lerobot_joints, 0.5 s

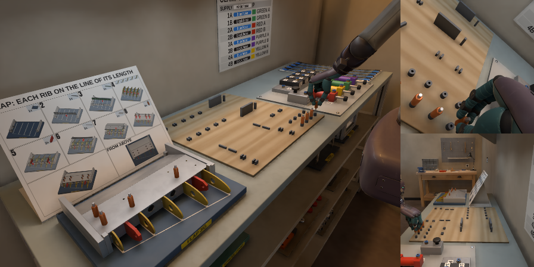R joints 80 52 30 96 27 21 -89, 420 -384 67, 0 0 -100, 100 1 0, 3, tips 15 37 124, 24 56 125, 6 56 125, -10 42 58, -22 42 52. Torso joints 765. Base. Camera 76 590 444, 63 -62 -46, -72 -69 -7
{"j1.pos": 80.2, "j2.pos": 52.3, "j3.pos": 30.0, "j4.pos": 95.5, "j5.pos": 27.5, "j6.pos": 21.4, "j7.pos": -89.2, "grip.pos": 3, "thumb_x.pos": 15.4, "thumb_y.pos": 37.4, "thumb_z.pos": 124.5, "index_x.pos": 23.6, "index_y.pos": 55.5, "index_z.pos": 125.4, "middle_x.pos": 6.3, "middle_y.pos": 56.0, "middle_z.pos": 125.3, "ring_x.pos": -9.9, "ring_y.pos": 41.6, "ring_z.pos": 57.5, "little_x.pos": -21.7, "little_y.pos": 41.5, "little_z.pos": 52.1, "t1.pos": 765.1, "forward.pos": 0.0, "left.pos": 0.0, "turn_left.pos": 0.0}

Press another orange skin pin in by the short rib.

{"j1.pos": 79.8, "j2.pos": 45.6, "j3.pos": 30.4, "j4.pos": 98.3, "j5.pos": 27.6, "j6.pos": 24.7, "j7.pos": -86.3, "grip.pos": 0, "thumb_x.pos": 15.3, "thumb_y.pos": 45.0, "thumb_z.pos": 122.3, "index_x.pos": 23.1, "index_y.pos": 51.6, "index_z.pos": 124.2, "middle_x.pos": 6.0, "middle_y.pos": 52.5, "middle_z.pos": 124.1, "ring_x.pos": -10.0, "ring_y.pos": 41.8, "ring_z.pos": 57.4, "little_x.pos": -21.3, "little_y.pos": 41.1, "little_z.pos": 52.3, "t1.pos": 765.1, "forward.pos": 0.0, "left.pos": 0.1, "turn_left.pos": 0.0}
